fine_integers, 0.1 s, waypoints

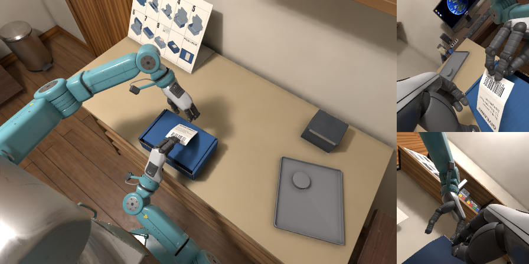R 453 11 145, 96 -10 -24, 24 -3 97, 0, tips 16 40 124, 23 50 125, 4 51 125. L 547 29 163, 8 -2 -100, 10 99 -2, 37, tips 15 -21 124, 21 -73 125, 4 -73 125. Base. Camera 181 -222 833, 43 23 -87, 48 -88 1
45273,1139,14453,14443,13031,10174,0,1626,4003,12351,2295,4972,12510,382,5101,12471,54670,2928,16299,1564,30556,-309,3669,1511,-2095,12434,2111,-7271,12524,410,-7256,12501,0,0,0

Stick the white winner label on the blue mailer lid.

44960,1212,13652,14839,12366,9656,83,1716,5548,11734,2050,3968,12076,464,4505,12111,54668,2927,16296,1394,30566,-323,3620,1523,-2083,12434,2106,-7185,12537,411,-7264,12506,-2,-11,0
